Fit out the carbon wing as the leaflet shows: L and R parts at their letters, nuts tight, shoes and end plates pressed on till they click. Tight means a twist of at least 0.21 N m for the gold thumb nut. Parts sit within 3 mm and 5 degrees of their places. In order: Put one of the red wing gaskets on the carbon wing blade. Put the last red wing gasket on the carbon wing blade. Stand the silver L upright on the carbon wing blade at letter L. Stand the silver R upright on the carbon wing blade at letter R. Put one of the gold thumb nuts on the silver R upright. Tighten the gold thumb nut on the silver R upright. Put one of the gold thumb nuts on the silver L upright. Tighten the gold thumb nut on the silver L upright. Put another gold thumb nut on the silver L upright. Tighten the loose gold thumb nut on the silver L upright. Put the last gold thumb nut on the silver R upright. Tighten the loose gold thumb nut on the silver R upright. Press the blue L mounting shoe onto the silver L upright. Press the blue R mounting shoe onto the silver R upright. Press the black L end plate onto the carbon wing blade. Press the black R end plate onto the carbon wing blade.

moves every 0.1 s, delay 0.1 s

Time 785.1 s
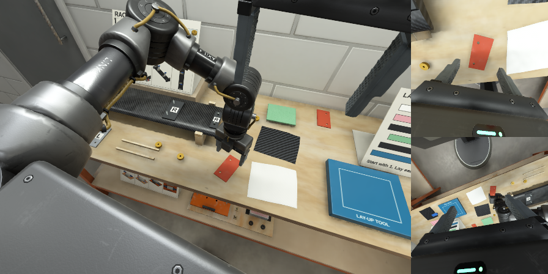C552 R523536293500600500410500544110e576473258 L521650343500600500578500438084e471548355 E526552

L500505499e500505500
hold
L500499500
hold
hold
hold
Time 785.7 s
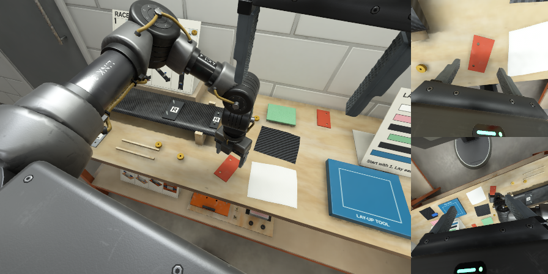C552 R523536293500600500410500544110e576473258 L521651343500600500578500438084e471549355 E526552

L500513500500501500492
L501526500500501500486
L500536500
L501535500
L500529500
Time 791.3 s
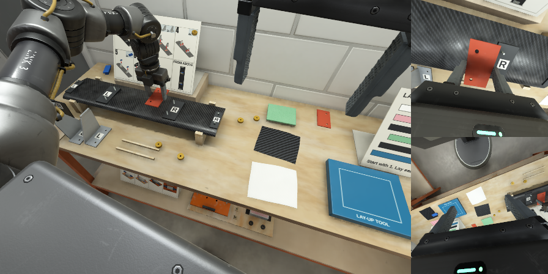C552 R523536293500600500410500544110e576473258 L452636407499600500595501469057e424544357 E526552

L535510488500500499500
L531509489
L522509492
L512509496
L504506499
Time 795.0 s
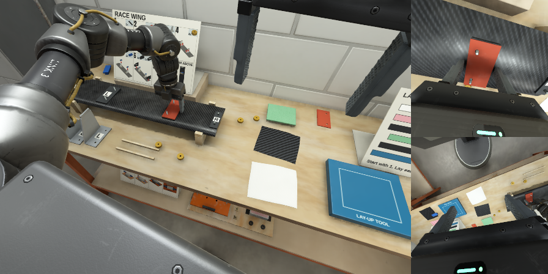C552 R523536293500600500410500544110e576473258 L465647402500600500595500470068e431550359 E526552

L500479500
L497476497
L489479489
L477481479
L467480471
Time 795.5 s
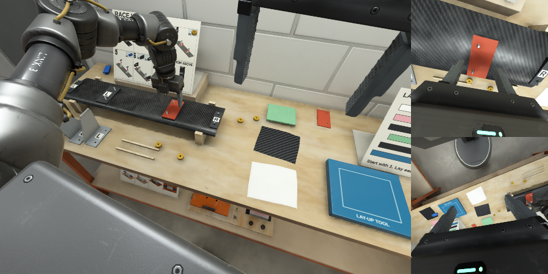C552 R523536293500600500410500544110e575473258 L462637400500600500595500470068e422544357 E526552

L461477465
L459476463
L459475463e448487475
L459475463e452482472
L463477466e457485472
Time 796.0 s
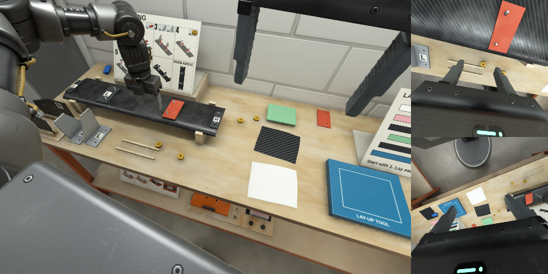C552 R523536293500600500410500544110e576473258 L443626383500600500595500470068e396536346 E526552

L470482472
L479488481
L490495491
hold
hold
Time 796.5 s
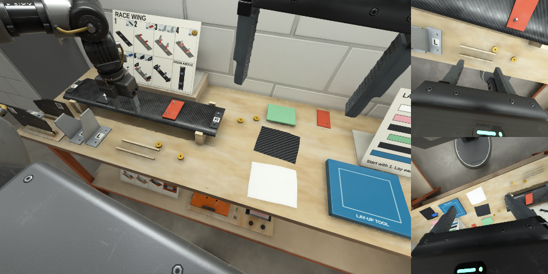C552 R523536293500600500410500544110e576473259 L432619373500600500595500470068e386535338 E526552

hold
hold
B500500497
B500500491
B500500483
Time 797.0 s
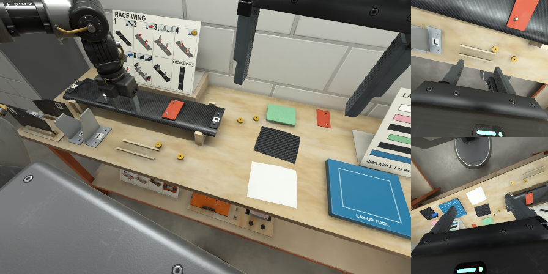C552 R523536293500600500410500544110e576473258 L432619373500600500595500470068e387535339 E526552

L501499500 B500500475
L502499500 B500500468
L502499500 B500500461
R501500499 B500500454
B500500448
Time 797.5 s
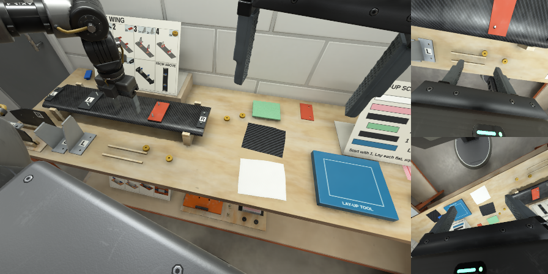C552 R523536293500600500410500544110e577473257 L432619373500600500595500470068e388535340 E526552

L501500500 B500500442
B500500437
B500500431
L501499500 B500500426
R502500499 L501499500500501500500 B500500424
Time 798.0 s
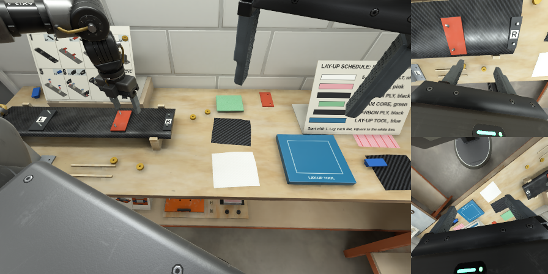C552 R523536293500600500410500544110e577473256 L433619373500600500595500470068e390535341 E526552

B500500421
B500500417
L501500499 B500500415
B500500414
B500500414
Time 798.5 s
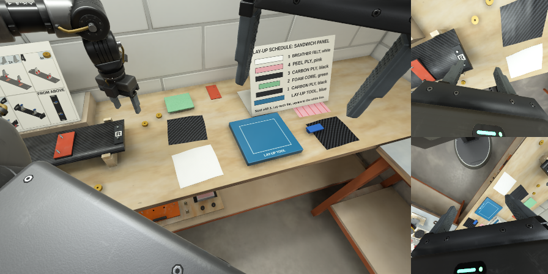C552 R524536293500600500410500544110e578473255 L433619373500600499595500469068e390535342 E526552

B500500414
B500500415
B500500417
B500500419
B500500422
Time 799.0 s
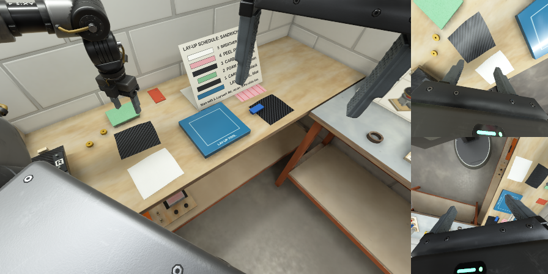C552 R524536293500600500410500544110e577473256 L433619373500600499595500469068e390535342 E526552

B500500426
B500500430
B500500435
B500500441
B500500446
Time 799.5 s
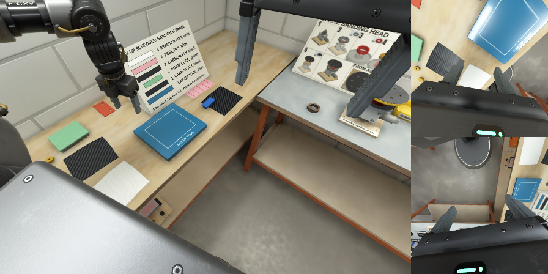C552 R524536293500600500410500544110e577473257 L433619373500600499595500469068e388535341 E526552

R499499500 L499499499 B500500452
B500500459
L499500500 B500500467
R499500499 L498500500 B500500473
B500500481
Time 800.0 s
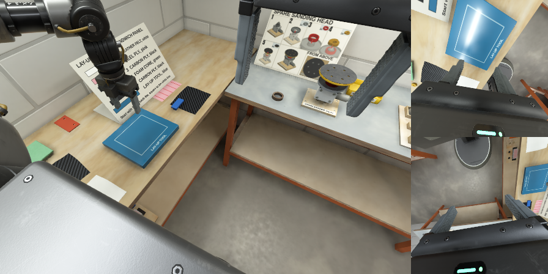C552 R524536293500600500410500544110e576473258 L432619373500600499595500469068e387535340 E526552

R499500500 L499500499500499500500 B500500489
R499500500 L499500499 B502500498
B509500509
B521501523
R500501503 L500501502 B533501538
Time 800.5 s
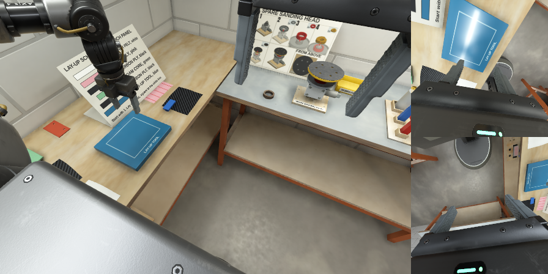C552 R523536294500600500410500544110e576473262 L432619373500600500595500470068e385535340 E526552

L500503504 B545502550
L500503504 B554503560
R500501504 L499502502 B561504568
B563504570
B565504571
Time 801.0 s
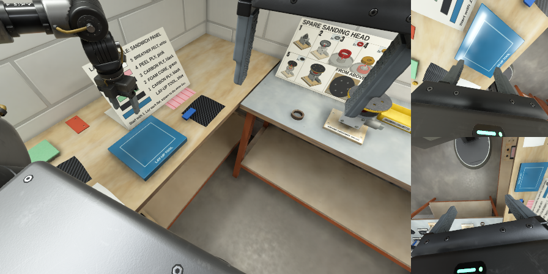C552 R523536294500600500410500544110e576473264 L432619373500600499595500470068e383535338 E526552

B563504569
B557504563
B549503554
B539502542
B526501527
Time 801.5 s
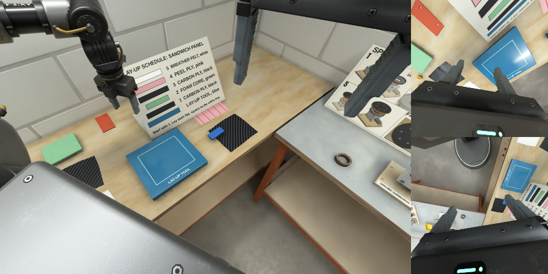C552 R523537293500600499410500544110e576473260 L432620372500600499595500470068e384535337 E526552

L500497497 B513501514
R501498494 L502497497
hold
hold
hold
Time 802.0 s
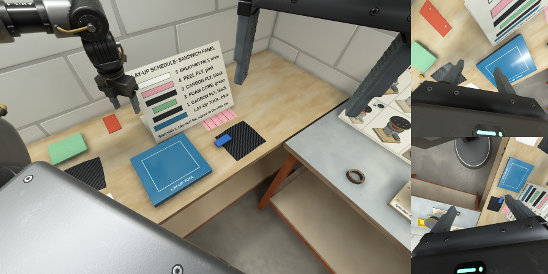C552 R523536293500600500410500544110e576473259 L432619373500600500595500470068e386535339 E526552

hold
hold
hold
hold
L497502498500490500500
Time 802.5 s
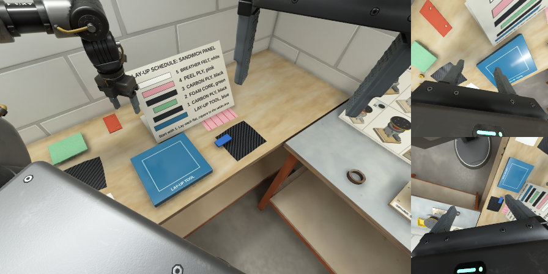C552 R523536293500600500410500544110e576473258 L432619373500600499595500470068e386535338 E526552

L492507499500480500505
L487512499500469500500
L484514499500463500504
L483514498500459500500
L483513498500458500500
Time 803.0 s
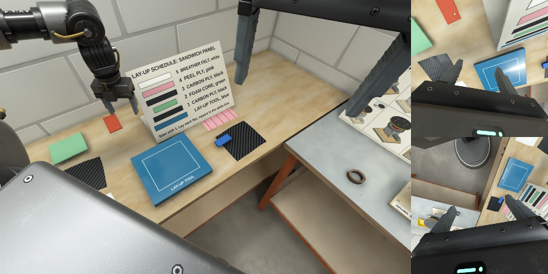C552 R523536293500600500410500544110e576473258 L427624372500600499599500514072e382540336 E526552

L484513499500459500500e491508493
L484513502500459500503e493504494
L485513505501459500500e496504496
L485512508501458500504e495507496
L486511510500458500500
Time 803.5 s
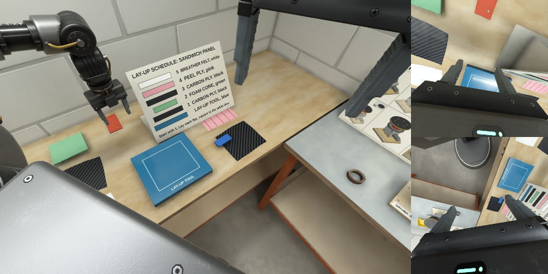C552 R523536293500600500410500544110e576473258 L419630373501600500565500576076e378543333 E526552

L486510512500458500500
L487510513500459500500
L487510514500459500503
L487510515500458500500
L486510515500458501500
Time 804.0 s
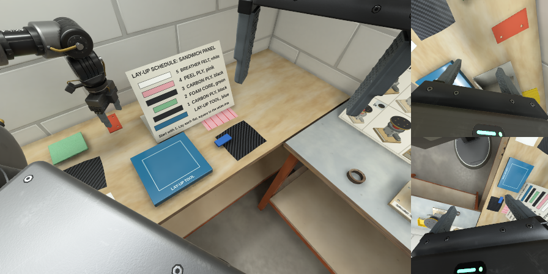C552 R523536293500600500410500544110e576473258 L412635380501600500499500600079e378546334 E526552

L486510514500459501500e505502505
L487510514500459500500e505502505
L487509514500459500500e505503505
L487510514500459500503
L486510515501458501500
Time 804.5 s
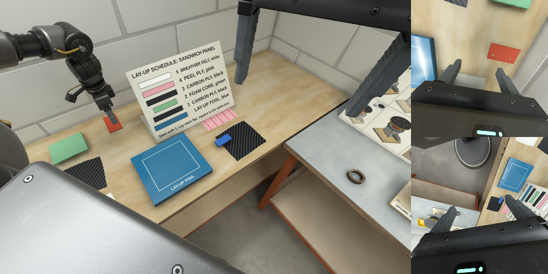C552 R523536293500600500410500544110e576473258 L405640387501600500434501575079e381548337 E526552

L486510515501458500500
L487510515500458500500
L487510514500458500500
L487510514500459500500
L487509514500459500500
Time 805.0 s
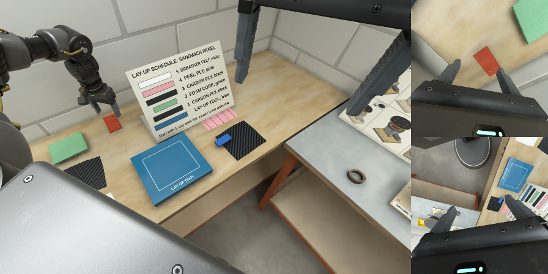C552 R523536293500600500410500544110e576473258 L399646394500600500401500512082e386553340 E526552

L486510514500459500505e513509510
L487510514500460501500e516509510
L489508512501467501500e512508508
L493505508501476500497
L496502504500487500500
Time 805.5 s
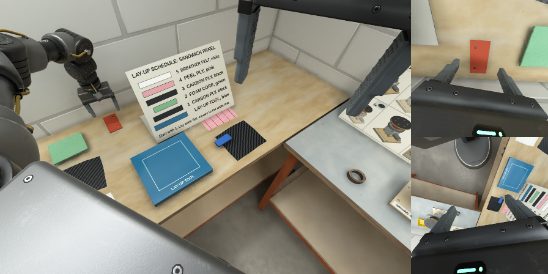C552 R523536293500600500410500544110e576473258 L392650401500600500413500450087e392557344 E526552

hold
hold
hold
hold
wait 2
L500513501501501500492
